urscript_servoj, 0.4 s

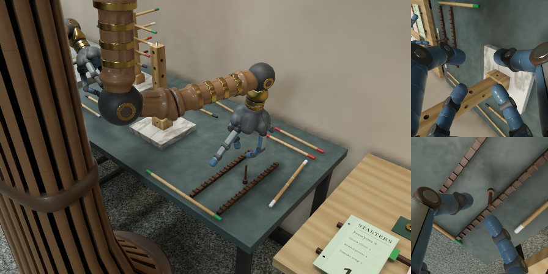R joints 14 -13 18 107 12 -98 74, 373 -415 900, 2 14 -99, -25 -96 -14, 31, tips 0 -26 179, 146 0 158, 0 25 179, -146 0 157. L joints -20 -21 29 110 59 -103 -56, 339 150 986, -13 -75 -64, -62 57 -54, 60, tips 0 40 179, 40 0 179, 0 -39 179, -40 0 179. Torso joints 657. Camera -573 -857 1657, 70 44 -56, 53 -84 1
servoj([0.2407, -0.2342, 0.3154, 1.8683, 0.2050, -1.7020, 1.2932]) # right
rq_move(214) # right
set_thumb([0.000, -0.026, 0.179]) # right
set_index([0.146, 0.000, 0.158]) # right
set_middle([0.000, 0.025, 0.179]) # right
set_ring([-0.146, 0.000, 0.157]) # right
servoj([-0.3495, -0.3750, 0.5052, 1.9111, 1.0303, -1.7993, -0.9740]) # left
rq_move(177) # left
set_thumb([0.000, 0.040, 0.179]) # left
set_index([0.040, 0.000, 0.179]) # left
set_middle([0.000, -0.039, 0.179]) # left
set_ring([-0.040, 0.000, 0.179]) # left
set_torso([0.657])

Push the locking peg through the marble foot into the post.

servoj([0.2075, -0.2576, 0.3019, 1.8596, 0.1033, -1.6213, 1.2616]) # right
set_thumb([0.000, -0.025, 0.179]) # right
set_index([0.145, 0.000, 0.158]) # right
rq_move(176) # left
set_ring([-0.039, 0.000, 0.179]) # left
